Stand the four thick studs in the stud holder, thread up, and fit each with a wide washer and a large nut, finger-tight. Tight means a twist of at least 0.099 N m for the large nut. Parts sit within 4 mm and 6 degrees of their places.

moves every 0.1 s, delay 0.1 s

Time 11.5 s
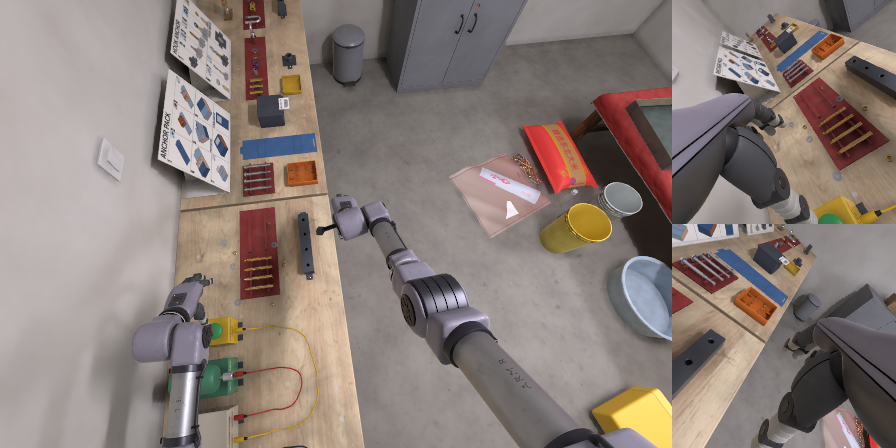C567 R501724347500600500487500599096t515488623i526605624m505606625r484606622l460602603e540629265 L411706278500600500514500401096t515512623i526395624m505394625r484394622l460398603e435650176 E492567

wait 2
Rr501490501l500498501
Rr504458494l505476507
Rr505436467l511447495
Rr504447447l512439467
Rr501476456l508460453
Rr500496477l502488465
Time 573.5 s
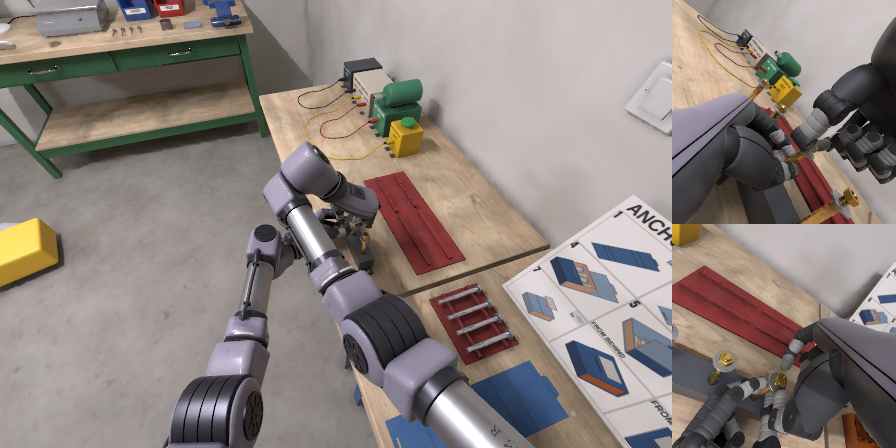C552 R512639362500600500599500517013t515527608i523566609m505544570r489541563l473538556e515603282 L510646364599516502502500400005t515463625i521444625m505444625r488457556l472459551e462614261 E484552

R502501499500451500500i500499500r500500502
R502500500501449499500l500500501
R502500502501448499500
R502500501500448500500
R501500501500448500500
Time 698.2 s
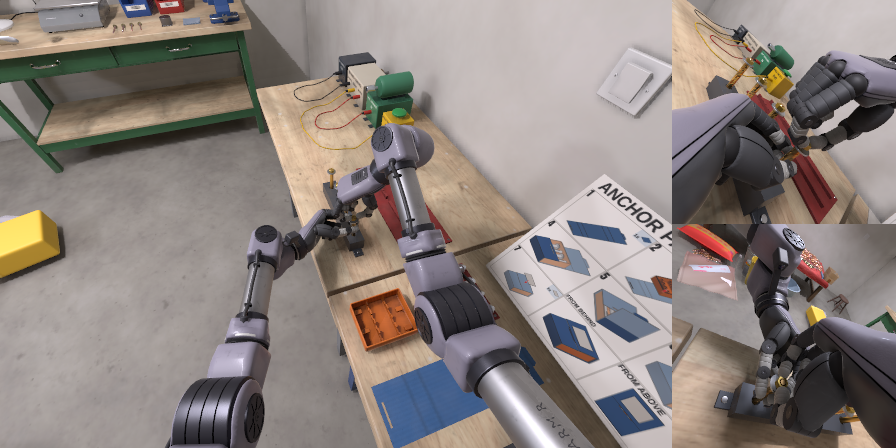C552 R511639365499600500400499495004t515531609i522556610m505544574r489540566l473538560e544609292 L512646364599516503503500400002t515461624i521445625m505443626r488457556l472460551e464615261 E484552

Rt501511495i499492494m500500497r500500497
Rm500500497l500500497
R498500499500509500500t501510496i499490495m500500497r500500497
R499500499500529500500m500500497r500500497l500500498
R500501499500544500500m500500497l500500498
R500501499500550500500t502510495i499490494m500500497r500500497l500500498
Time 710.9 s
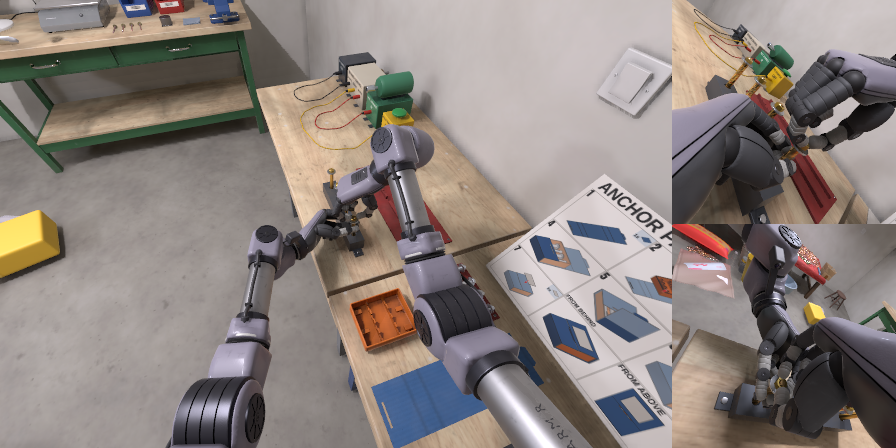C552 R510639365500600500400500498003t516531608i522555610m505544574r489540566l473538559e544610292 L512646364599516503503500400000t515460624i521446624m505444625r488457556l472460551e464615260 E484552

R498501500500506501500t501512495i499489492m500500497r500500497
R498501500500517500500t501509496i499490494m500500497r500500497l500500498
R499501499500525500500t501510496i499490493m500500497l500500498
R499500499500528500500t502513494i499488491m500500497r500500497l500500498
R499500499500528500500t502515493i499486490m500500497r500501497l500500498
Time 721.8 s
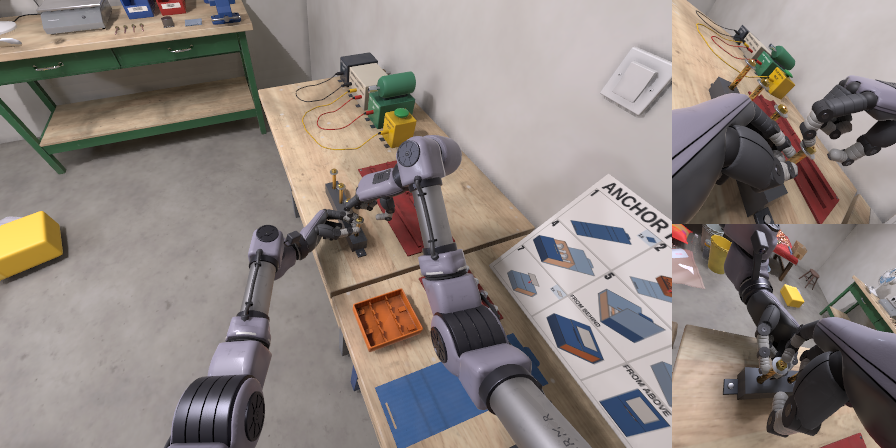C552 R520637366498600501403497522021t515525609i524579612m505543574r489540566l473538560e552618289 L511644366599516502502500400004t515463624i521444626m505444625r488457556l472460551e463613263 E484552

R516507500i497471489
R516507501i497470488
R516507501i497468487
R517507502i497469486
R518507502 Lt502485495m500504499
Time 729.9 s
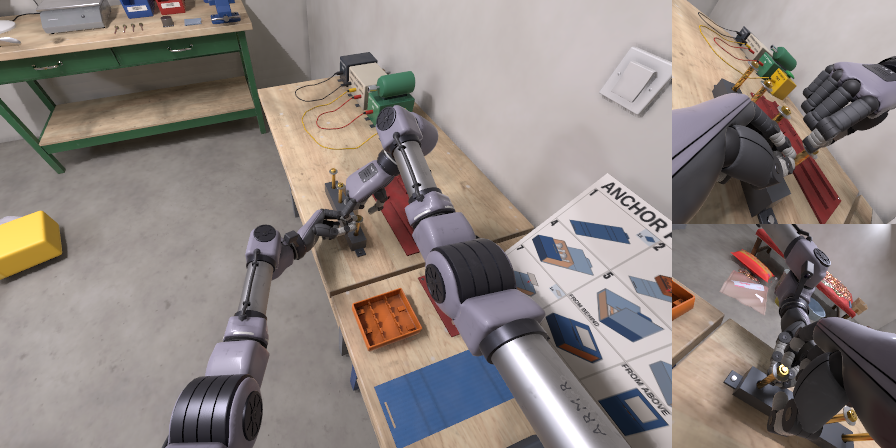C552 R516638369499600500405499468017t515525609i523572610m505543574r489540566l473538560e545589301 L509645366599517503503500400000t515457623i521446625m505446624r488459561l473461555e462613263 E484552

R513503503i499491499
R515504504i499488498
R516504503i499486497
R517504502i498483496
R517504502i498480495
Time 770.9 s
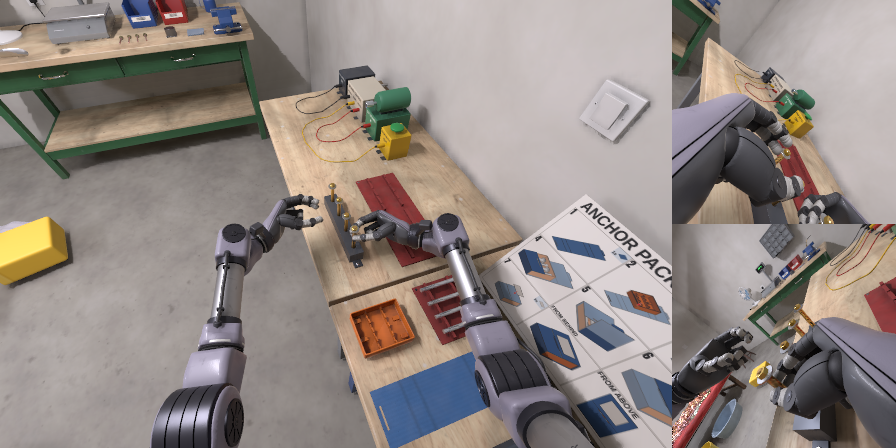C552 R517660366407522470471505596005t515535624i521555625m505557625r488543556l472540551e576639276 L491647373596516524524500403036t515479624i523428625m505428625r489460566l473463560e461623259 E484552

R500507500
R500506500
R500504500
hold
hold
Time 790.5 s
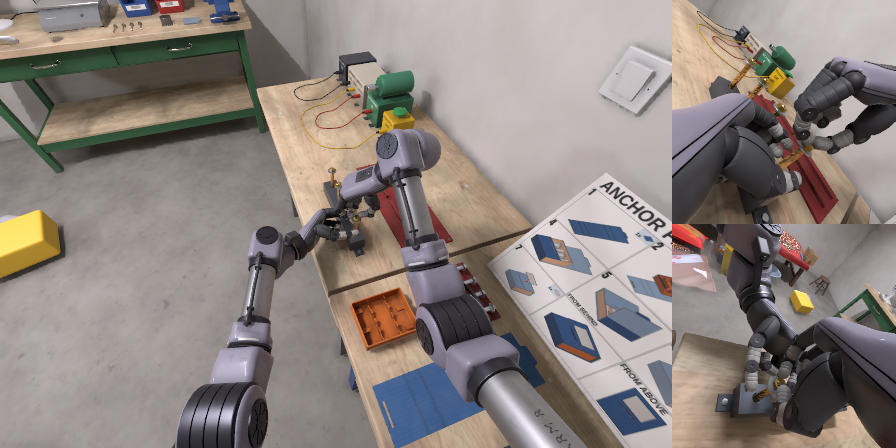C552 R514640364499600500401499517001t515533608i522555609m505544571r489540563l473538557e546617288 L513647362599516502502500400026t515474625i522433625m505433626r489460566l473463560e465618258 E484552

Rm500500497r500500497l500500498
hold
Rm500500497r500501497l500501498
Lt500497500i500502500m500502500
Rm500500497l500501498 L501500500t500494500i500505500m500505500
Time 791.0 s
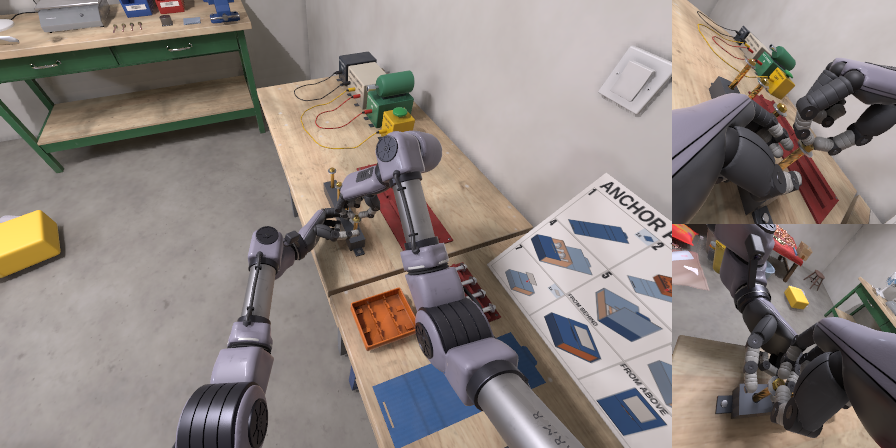C552 R514640364499600500402499520001t515533609i522555610m505544566r488540558l473538554e546617287 L513647362599516502502500400026t515474625i522433625m505433626r489460566l473463560e465618258 E484552

Rm500501498r500501499l500501498 L502500499m500505500
Lt500495500i499505500m500506500
Lt500495500i499505500m500506500
Lt500495500i499505500m500506500
Lt500495500i499506500m500501500
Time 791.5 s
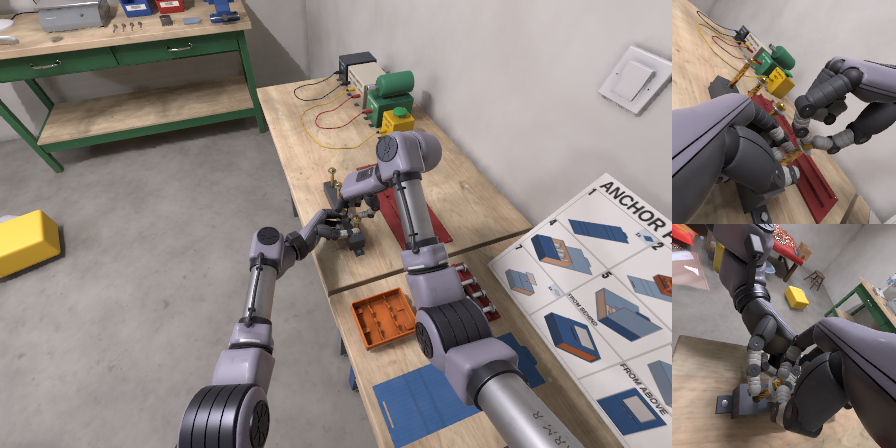C552 R514640364499600500402499520002t515533609i522555610m505545563r488542556l472539551e546617287 L513647362599516502502500400013t515467625i522439626m505439626r489460566l473463560e465619258 E484552

Lt500494500i500501500m500500499
Lt500494500
Lt500495498i500505498m500506498r500500499
Lt501489495i499510497m500509497r500500497l500500498
Rt501507498i500494497r500501500l500501500 Lt502483492i499513495m500512495
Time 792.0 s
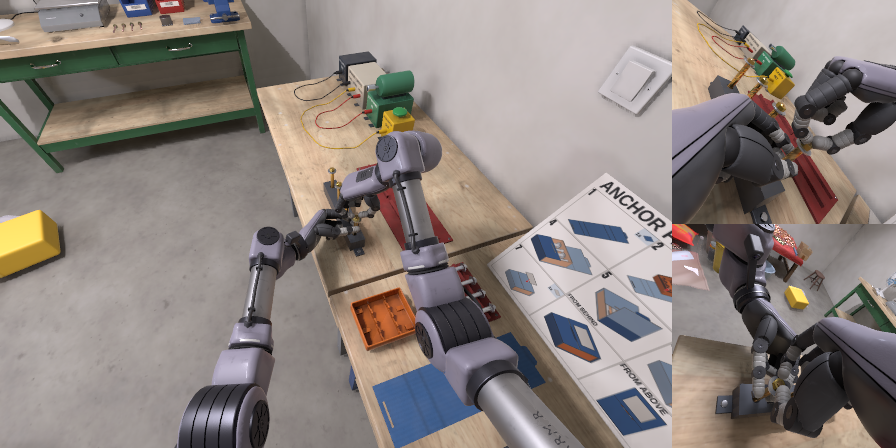C552 R514640364499600500402499520002t515533609i522555610m505545563r488542556l472539551e546617287 L513647362599516502502500400007t515462625i522441626m505440626r489460566l473463560e465619258 E484552

Rt500502499i500498499 Lt502482493i499512496r500500497l500500497
Rt500499500i500501500r500499500l500499500 Lr500500497
Rr500499500l500499500 Ll500500498
Rt500498500i500501500 Lt503483493r500500497l500500498
Rt500498500i500501500 Lr500500497l500500498
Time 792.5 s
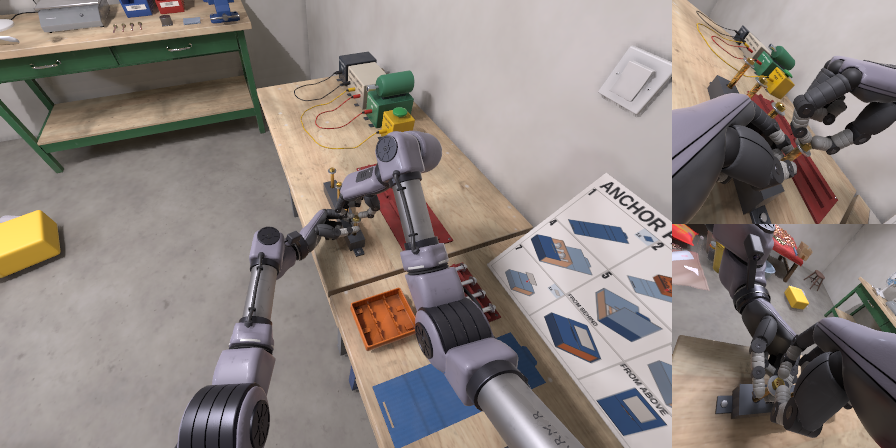C552 R514640364499600500402499520003t515533609i522556610m505545563r488542556l472539551e546618287 L513647362599516502502500400004t514461624i521443626m505442625r489460561l473463556e465619258 E484552

Rt500496500i500503500
Rt500494500i501510499m500499503r500499503l500499502 Lm500510496r500499497l500499498
Rt500492501i501513499m500500506r500499505l500499505
Rt500496500i501509500m500500506r500500506l500499506
Ri500503500m500500506r500499506l500499505 Lr500499499l500499498
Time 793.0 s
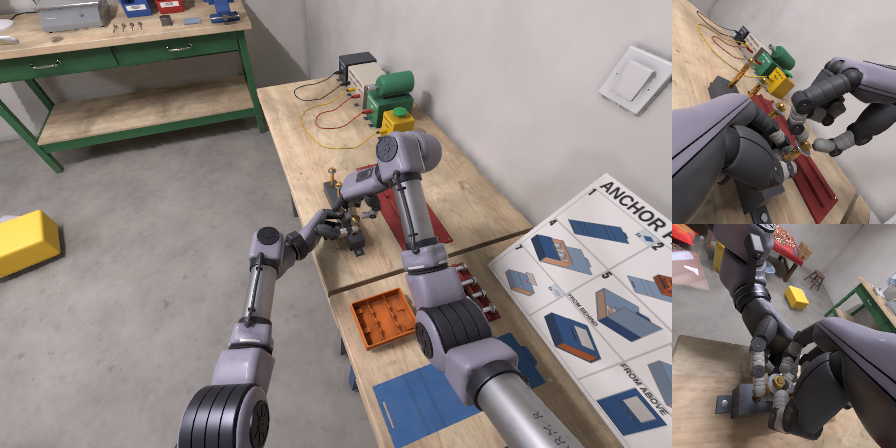C552 R514640364499600500402499520013t515526609i522565609m505544566r488541559l473538553e546617287 L513647362599516502502500400004t515461624i521443625m505442625r488459557l473462554e465619258 E484552

Rt500501499m500499505r500499505l500500503
Ri500499500m500499504l500500502
R501500500500497500500t500501500 Lr500499499l500499499
R503500500500494500500l500500501
R503500501500493500500
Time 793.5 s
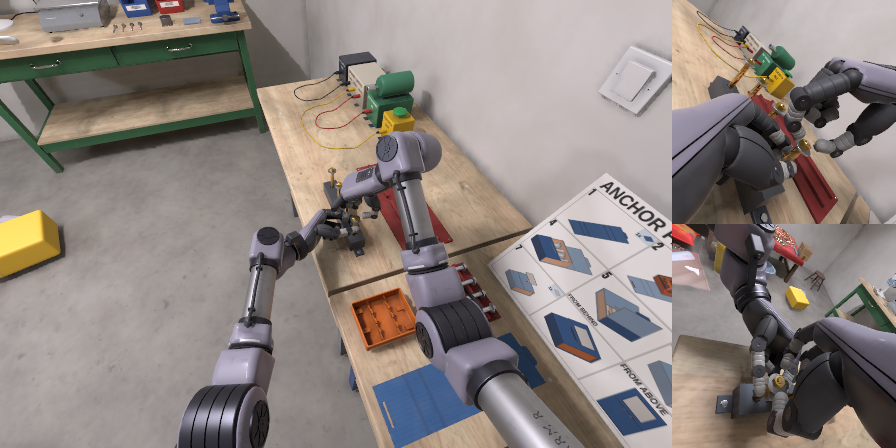C552 R514640364499600500402499518015t515525608i523568609m505543574r489540566l473538559e546617287 L513647362599516502502500400004t515461624i521443625m505442626r488458556l472461551e465619258 E484552

R502501501500493500500
R502500501500493500500
R502500501500493500500
hold
hold
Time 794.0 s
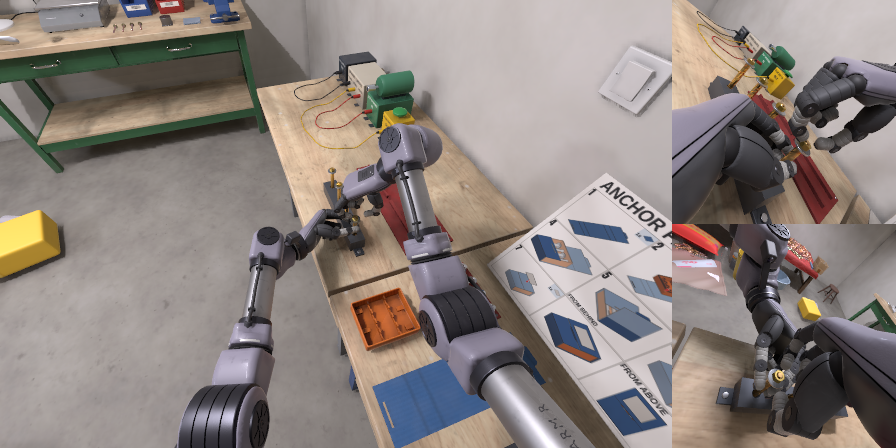C552 R515640364499600500400499505015t515525609i523567609m505543574r489540566l473538559e547613290 L513647362599516502502500400004t515461624i521444625m505442626r488457555l472460551e465619258 E484552

hold
R502501499500503500500
R503503498500506500500
R504503498
R503503499
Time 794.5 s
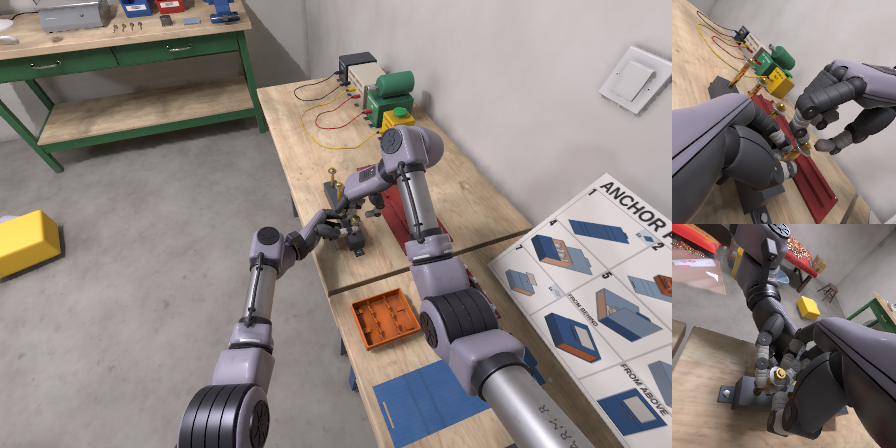C552 R516640364499600500400499508015t515525609i523567609m505543574r489540566l473538559e548614289 L513647362599516502502500400004t515461624i521444625m505442626r488457555l472460551e465619258 E484552

R504502500i500499500
R505502499
R507501499i500498500
R508502499
R509503499i500495500
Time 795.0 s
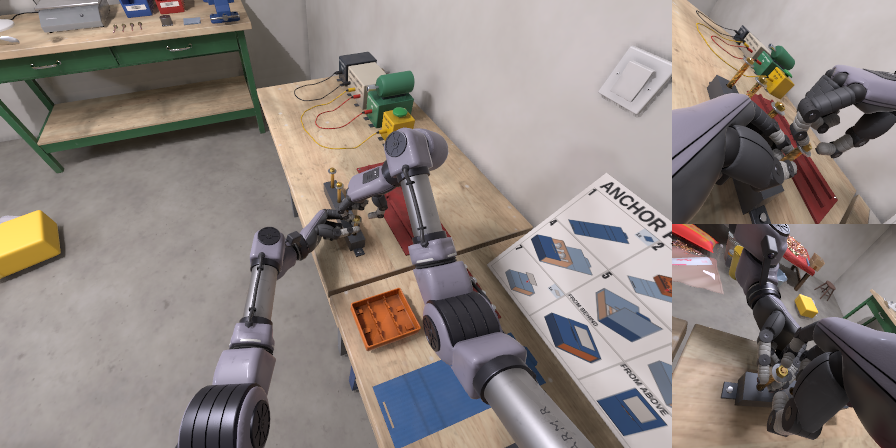C552 R518641364499600500400499509016t515526609i523570610m505543574r489540566l473538559e549616289 L514647362599516502502500400004t515461624i521443626m505442626r488457555l472460551e466619258 E484552

R510503499i499493499
R511503499i499491498
R513504498i499488497
R513504498i499486497
R513506498i498482496 L499501499
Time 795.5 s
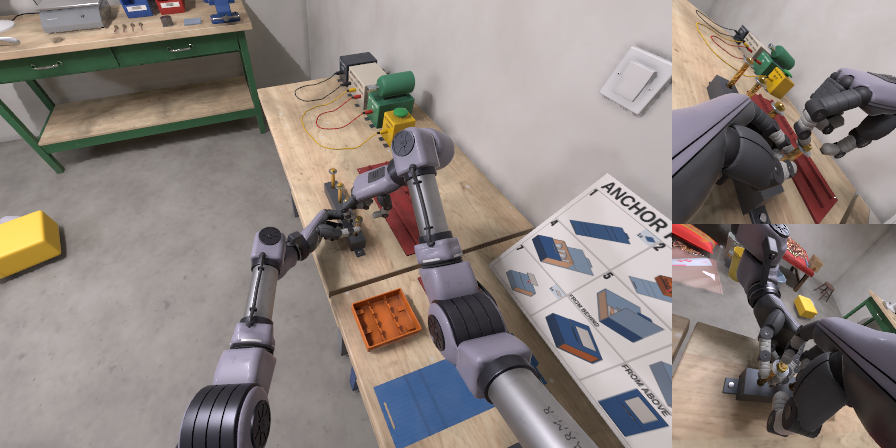C552 R520640364498600500400498509020t515526609i524577612m505543574r489540566l473538559e551616289 L514647362599516502502500400004t515461624i521443626m505442626r488457555l472460551e466619258 E484552

R513506499i498480494
R514507499i498477493
R514507500i498475492
R513507501i498473490
R514507501i498472489
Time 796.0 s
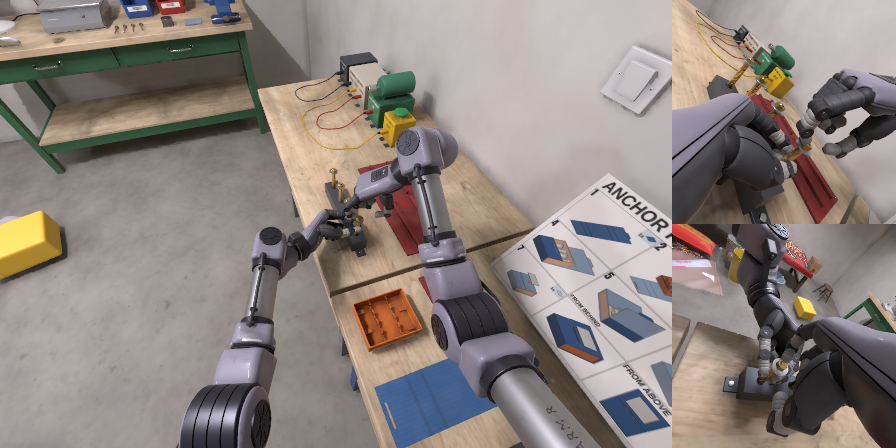C552 R519636367497600500400497509020t515526609i524579613m505543574r489540566l473538559e551613292 L512644365599516503503500400004t515461624i521443626m505442626r488457555l472460551e465615261 E484552

R514506501i498470488
R515506502i497469486
R515506502 Lt504484494i499513495
R516506502i498469485
R516506502
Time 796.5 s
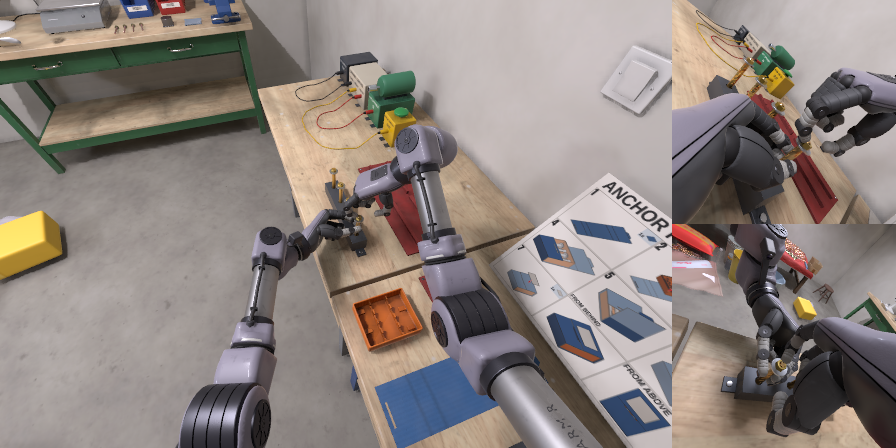C552 R521640365497600500400497509020t516526609i524578612m505543574r489540566l473538559e553615290 L514647362599516502502500400004t515460624i521442626m505441626r488457555l472460551e467619258 E484552

Ri498469484
hold
hold
R517505502
hold
Lt502485494m500512494
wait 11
Lt503486495i499514494
hold
hold
hold
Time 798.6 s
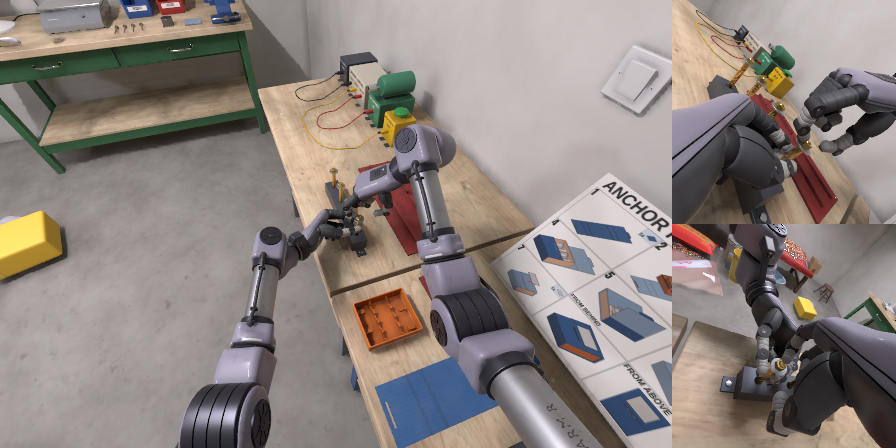C552 R521640365497600500400497509019t516526609i524577611m505543574r489540566l473538559e552614290 L514647362599516502502500400004t515460624i521441626m505441626r488457555l472460551e467618258 E484552

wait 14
Lt502487495
hold
hold
hold
hold
hold
hold
hold
hold
R517505500499507498500
R518505500499513498500
R518505499500515498500
R517505499500514497500
hold
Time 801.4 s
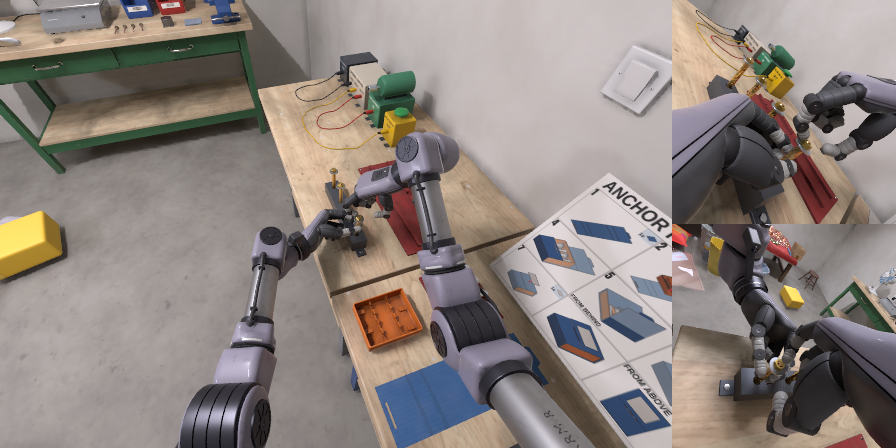C552 R521640365497600500403497525019t516526609i524576611m505543574r489540566l473538559e553619287 L514647362599516502502500400004t515460624i521442626m505441626r488457555l472460551e467618258 E484552

R516505500500503498500
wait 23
Li499515494m500513493
Lt501488495
hold
hold
hold
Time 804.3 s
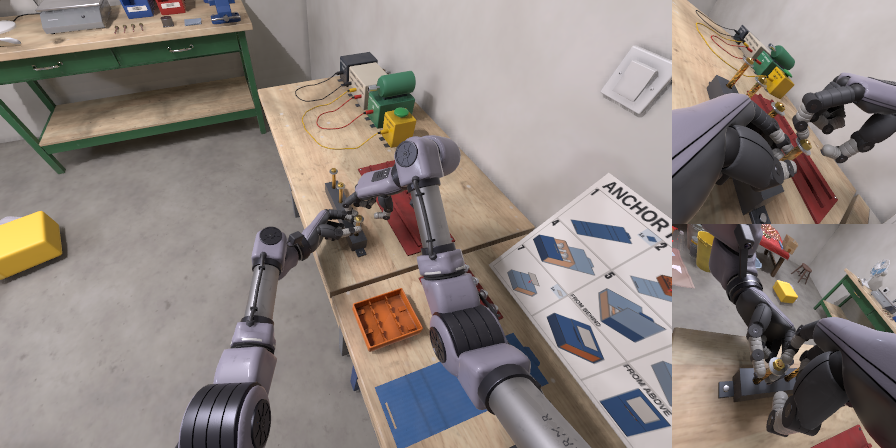C552 R519637368497600500404497529019t516526609i524576611m505543574r489540566l473538559e551618289 L512644365599516503503500400004t515461624i521442626m505441626r488457555l472460551e465615261 E484552

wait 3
R513504500
R511503500
R508503500 L498501499
R506502501
R503501500 L498501498t503487496m500512494
R501500500500501498500
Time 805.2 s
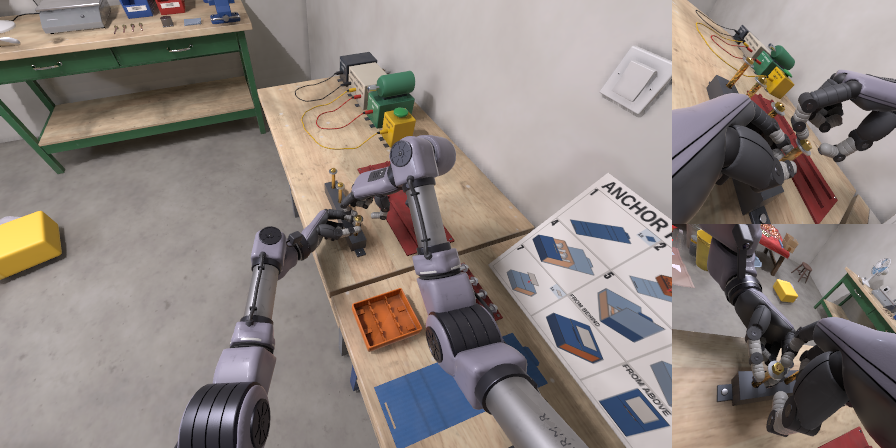C552 R519640365498600500405498530016t516526609i523570610m505543574r489540566l473538559e551620286 L514647362599516502502500400004t515461624i521442626m505441626r488457555l472460551e466618258 E484552

R500498499 L498501499
R499497499
R500497498i499485489
R499497498i500503503 Lt502484494i499511496m500510496
R497499499i501516511
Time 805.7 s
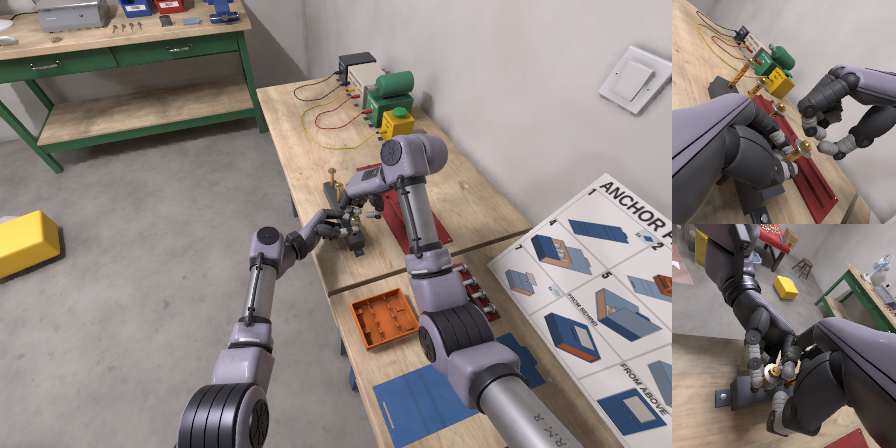C552 R517640365500600500405500531005t516526609i521548597m505543574r489540566l473538559e547620286 L513647362599516502502500400004t515462625i521445625m505443625r488457555l472460551e465619258 E484552

Ri501517511
Ri501512506
R500500499
Rt500499500i500503501 Lt502488496i499508497m500507497
R500499499t500497500i500504501 Lt501496499i500503499m500503499
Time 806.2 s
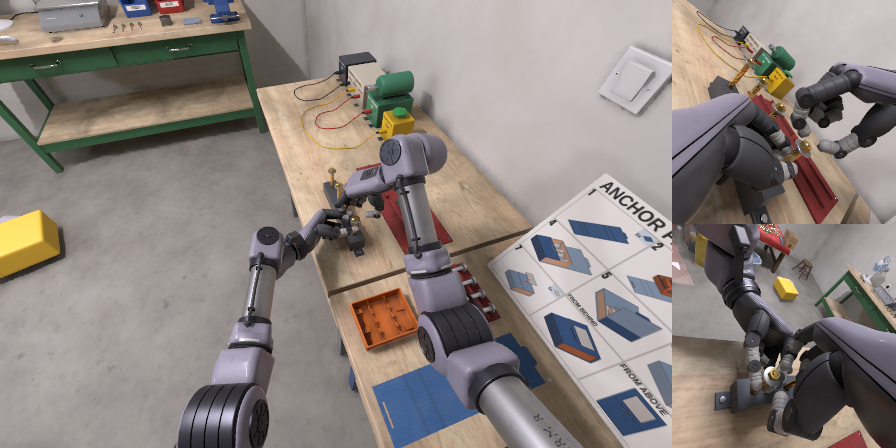C552 R516639365499600500405499530014t516526609i523566609m505543574r489540566l473538559e547619286 L513647362599516502502500400004t515462624i521445625m505443625r488457555l472460551e465619258 E484552

R500497499i500504500 Lt500501500i500499500m500499500
R499493500 L498500499
R499491500 L497500499t500501500i500499500m500499500
R500489499501500501500t500499500 L495499499
R502486499502500501500 L492499500t500503499i500498499m500498499
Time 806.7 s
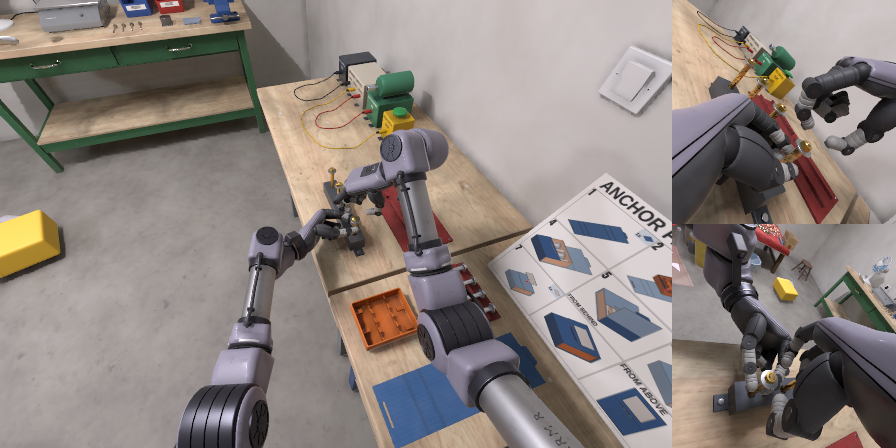C552 R516636365499600500405499530019t515523609i523571609m505543574r489540566l473538559e547618287 L513647362599516502502500400008t515464625i521442626m505440626r488457555l472460551e465619258 E484552

R504481499504500501500 L489499499t500507500i501494499m500494499r500501503l500501502
R506475499506501502500 L486498498t500509500i501489499m500491500r500501505l500502505
R511475497506501502500 L482497495t500510500i501490500m500491500r500501506l501502506
R515478496505500502500 L480496492m500495500r500501506l500501505
R518478497506500503500 L479494490r500501505l500500504
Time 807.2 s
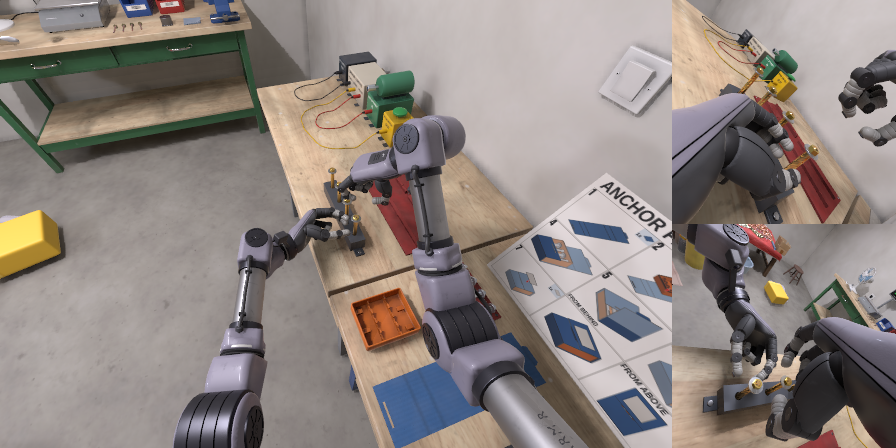C552 R519625364497600509405494531020t515522609i523571609m505543574r489540566l473538559e550619287 L506646361599516502502500400026t515473624i522432625m505432625r488458560l473462555e463623256 E484552

R520479497506501503500 L479493489t500501500r500501504l500500502
R522481497506501502500 L478493489
R521484496505501502500 L479494490l500500501
R516488497504500502500 L484495493
R511492498503500501500 L491497496
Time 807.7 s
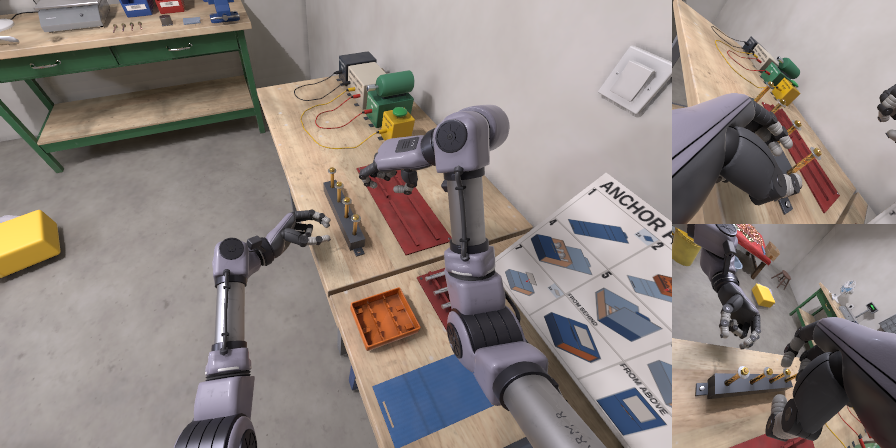C552 R529614363493598520406487531020t515522609i523571609m505543574r489540566l473538559e561621287 L494642356599516503503500400031t515476624i523430625m505430625r489460566l473462559e460631249 E484552

R506496499 L497499499
L499499500
hold
hold
hold
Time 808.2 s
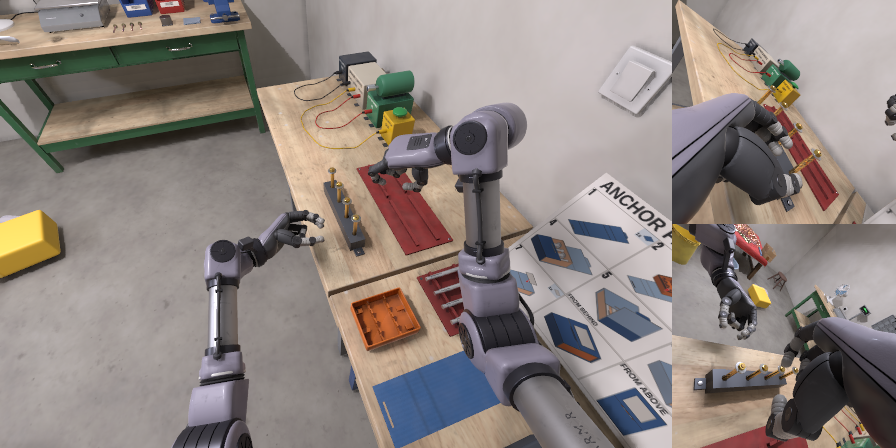C552 R532612362492597522406485531020t515522609i523571609m505543574r489540566l473538559e564621287 L492641355599516502502500400031t515476624i523430625m505430625r489460566l473462560e459632249 E484552

hold
hold
hold
hold
hold
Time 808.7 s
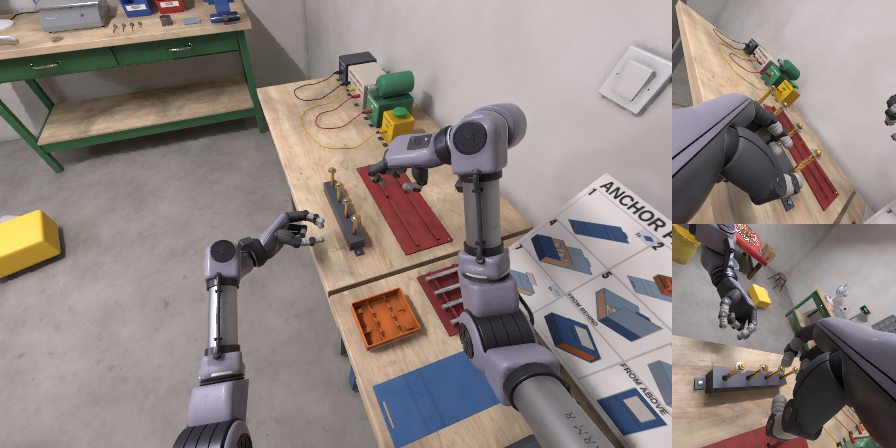C552 R532612362492597522406485531020t515522609i523571609m505543574r489540566l473538559e564621287 L492641355599516502502500400031t515476624i523430625m505430625r489460566l473462560e459632249 E484552

hold
hold
hold
hold
hold
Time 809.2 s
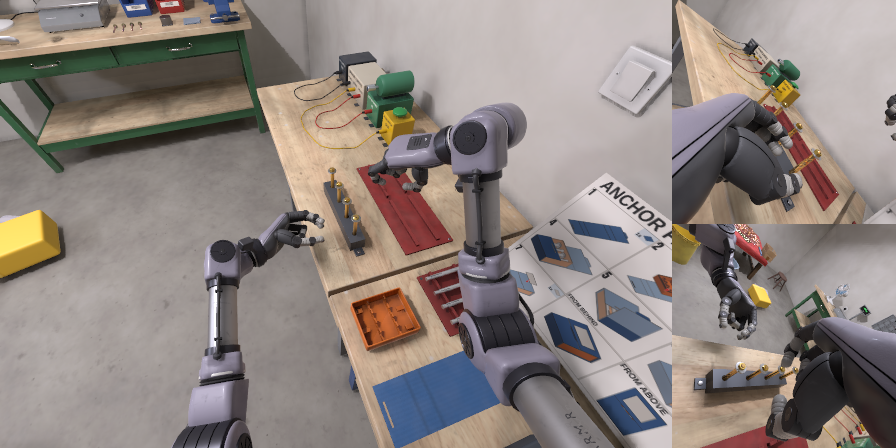C552 R532612362492597522406485531020t515522609i523571609m505543574r489540566l473538559e564621287 L492641355599516502502500400031t515476624i523430625m505430625r489460566l473462560e459632249 E484552

done
